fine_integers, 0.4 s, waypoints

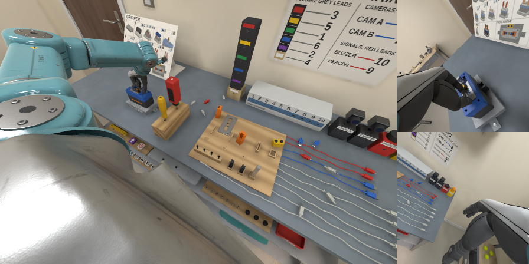R 369 -448 405, 0 0 -100, 100 0 0, 96, tips 15 -12 123, 21 106 124, 4 106 125. L 339 676 113, -2 1 -100, 25 -97 -1, 0, tips 16 -37 124, 16 -59 125, 6 -45 63. Base. Head 45 52. Camera 98 53 568, 43 43 -79, 71 -71 0
36921,-44843,40494,-22217,-22211,7,9600,1504,-1203,12307,2122,10564,12425,404,10633,12533,33911,67568,11348,-31063,-4018,219,0,1585,-3715,12439,1575,-5873,12514,646,-4488,6259,0,0,0,7854,9117

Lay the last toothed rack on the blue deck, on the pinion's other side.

36915,-44853,40493,-22216,-22212,3,9600,1500,-1198,12309,2123,10560,12426,403,10630,12534,33864,67607,10882,-31051,-4021,206,46,1686,-5015,11939,1790,-4553,12021,638,-4435,6320,1,1,-1,7852,9117
